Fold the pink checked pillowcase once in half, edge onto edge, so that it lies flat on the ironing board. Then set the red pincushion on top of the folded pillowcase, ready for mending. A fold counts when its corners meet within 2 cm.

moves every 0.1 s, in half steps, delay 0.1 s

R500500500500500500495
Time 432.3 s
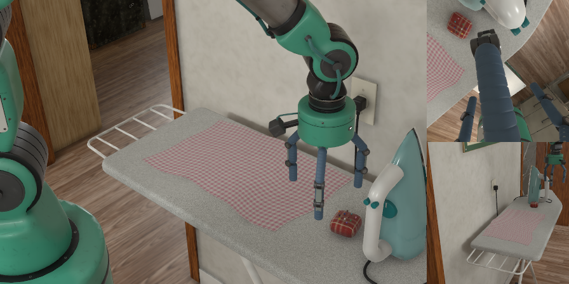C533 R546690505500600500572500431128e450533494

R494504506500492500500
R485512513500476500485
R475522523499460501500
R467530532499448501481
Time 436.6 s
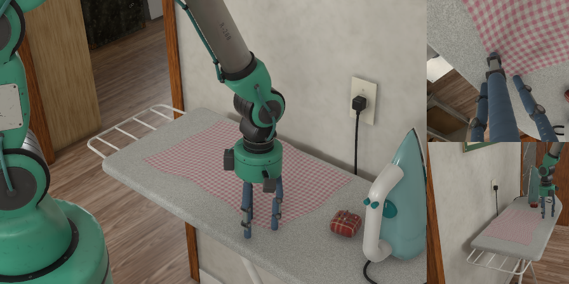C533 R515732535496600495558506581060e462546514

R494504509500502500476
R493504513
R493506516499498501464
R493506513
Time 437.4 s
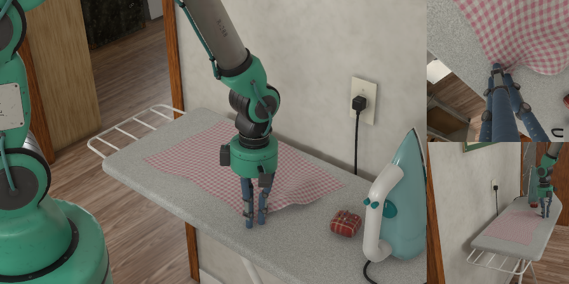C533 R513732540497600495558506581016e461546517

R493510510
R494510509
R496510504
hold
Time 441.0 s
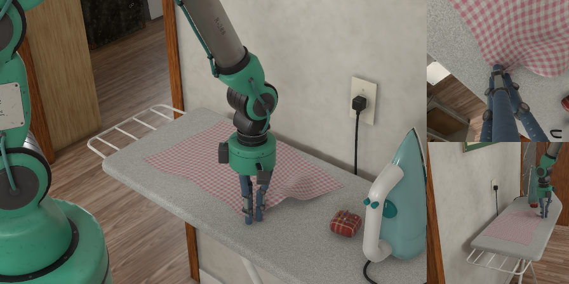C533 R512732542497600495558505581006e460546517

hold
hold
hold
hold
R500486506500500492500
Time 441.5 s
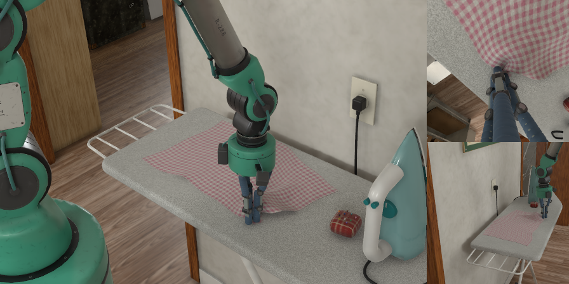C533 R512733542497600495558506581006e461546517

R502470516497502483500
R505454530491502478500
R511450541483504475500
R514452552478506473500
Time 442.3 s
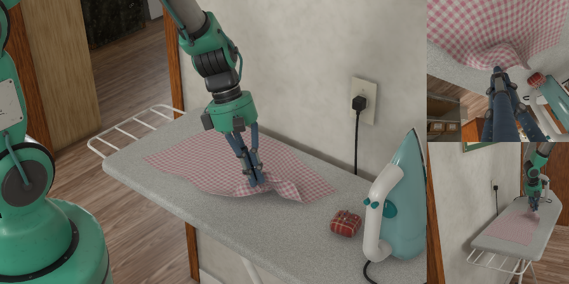C533 R516717561532590469564504577006e443547530

R507494571478504471500
R497498572478504471500
R490502574480504469500
R483512572480506469500
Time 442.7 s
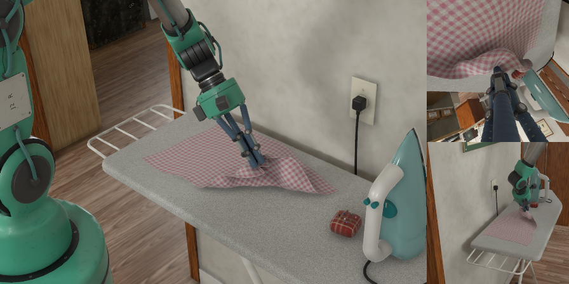C533 R516717577549574454567502574006e441557548

R476522568483506469500
R463530567485504475500
R446530565491502483500
R429530554497502492500
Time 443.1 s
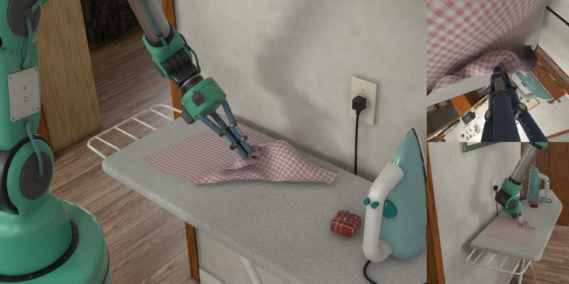C533 R509721590559559445569497572006e439569565

R417526540499502499500
R410516530499502504500
R406510526497502506500
R404506516497504506500
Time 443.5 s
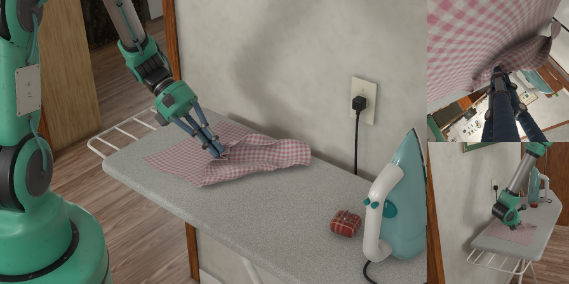C533 R488726600560557443570498571006e427576576

R405506506
R411506494499502504500
R418506487
R431508491
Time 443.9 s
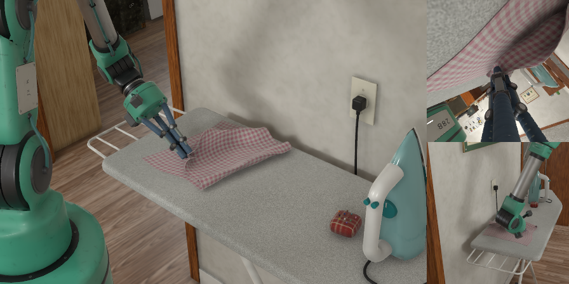C533 R468727600559557442570499571006e417575578

R442508500
R456508505
R466506506
R482502505
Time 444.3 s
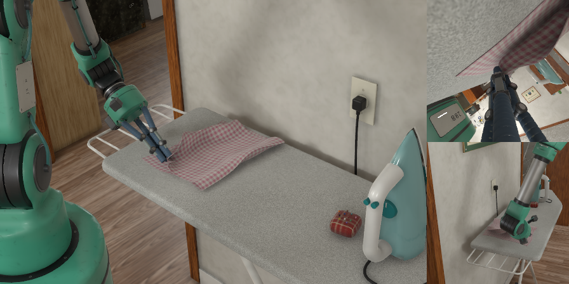C533 R459729600558557442571500571006e412576579

hold
hold
hold
hold
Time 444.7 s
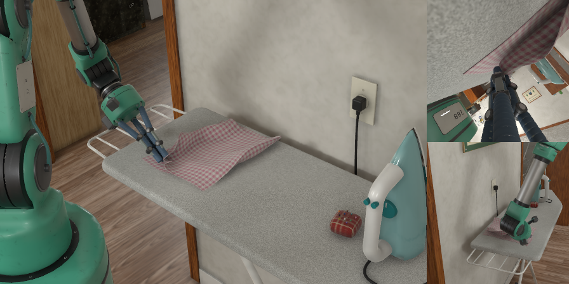C533 R457729601558557442571500570006e411576579

hold
R499494501500500500512
R497486503500500500530
R497482503
R497484500
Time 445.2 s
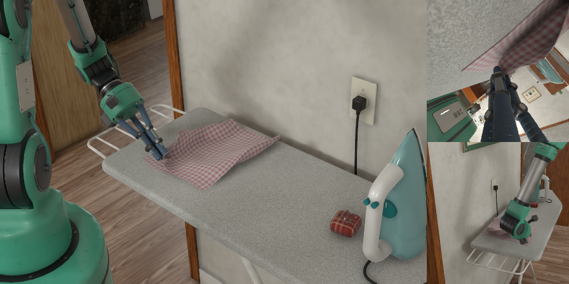C533 R457727601558558442571500570020e410575578

hold
R499496501
R489492512
R478482523
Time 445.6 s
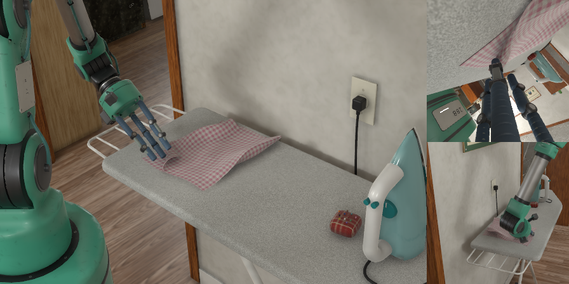C533 R457725601558557442571500570036e410574578

R471472533
R472464540503502500500
R484458546510504504500
R499456547519506507500
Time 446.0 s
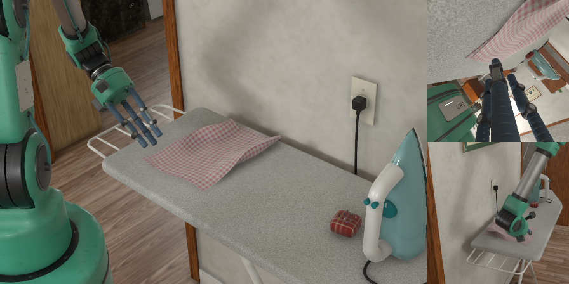C533 R451719609557559443572499570036e407572578

R512456545524510509500
R519464538526510511500
R520474528521508510500
R516480518514506505500
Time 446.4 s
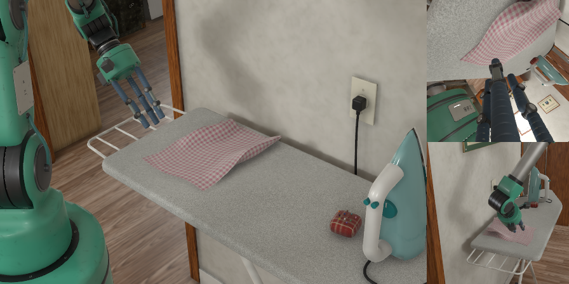C533 R454710619548573451577492564036e411562569

R507490510509504503500
Re503502491
hold
hold
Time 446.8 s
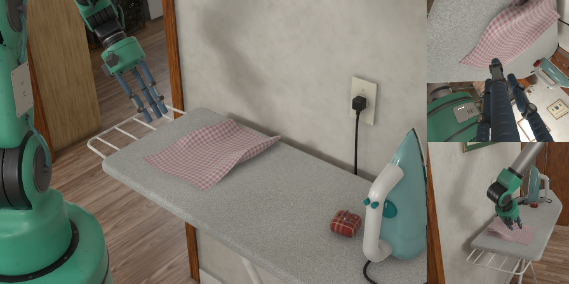C533 R455709620546575453578491562036e412561567

R517504508510506498503
R537506516523516497506
R556510523534526497500
R566512527541532498510
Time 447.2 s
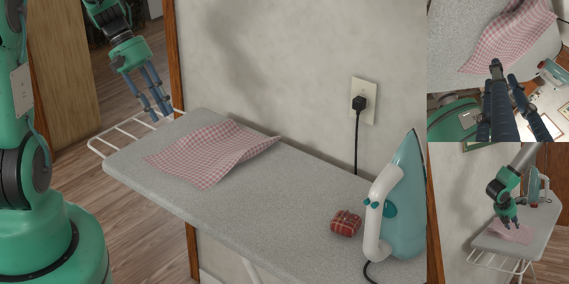C533 R462710623542581460584481550037e417559564

R573512531545536499500
R577512533547538501504
R575514531545538502500
R575514531544540504503
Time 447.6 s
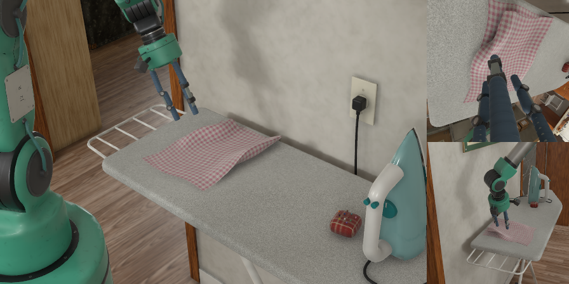C533 R476713630534591475593471520050e424558559

R575516531544542506500
R577514533541542509504
R575514531540540511500
R573514531538540512500
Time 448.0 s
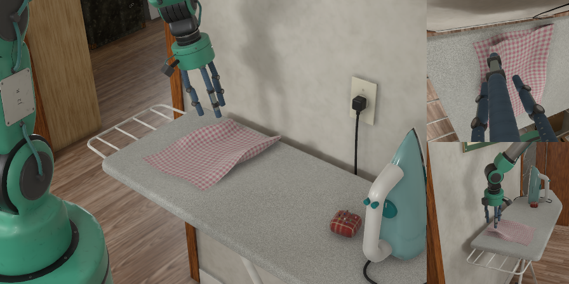C533 R493716637523597495595476481058e434558555

R558512526530534512500
R543508519523524511500
R521506510513512504500
R507500501506504500503
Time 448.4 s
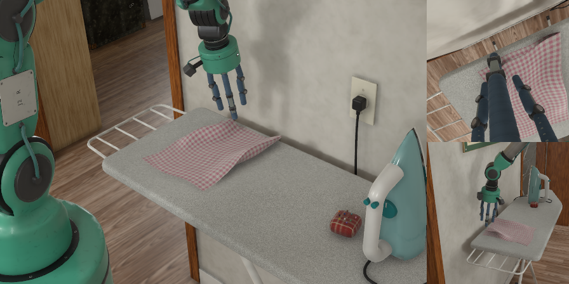C533 R505719642515598511589491456058e444560553

hold
R500500500
hold
hold
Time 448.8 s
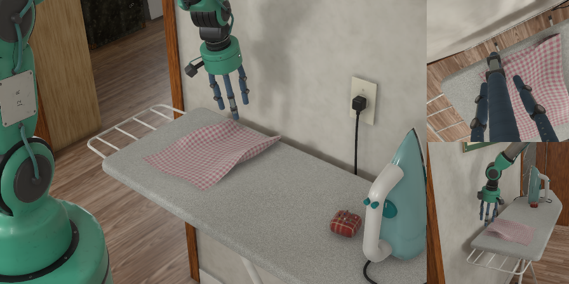C533 R505719642516598512589491456061e444560552

hold
R500514500
R500530500
R499538499
R499534499
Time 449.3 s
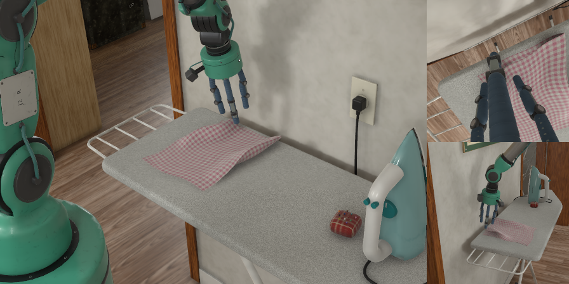C533 R505724642516598511589491456061e445563555

R500530500
R500524500500500500487
R499512499
R496502499500500500475
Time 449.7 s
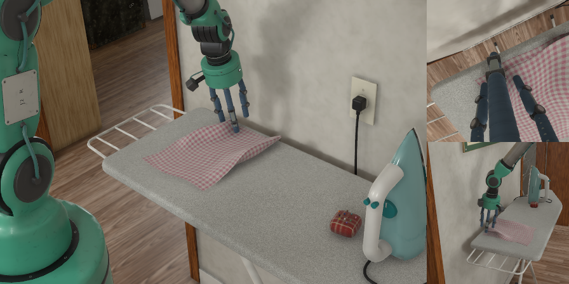C533 R504729641516598511589491456061e446565557

R494500497
R493500496500500500466
R494502494
R496502496500500500490
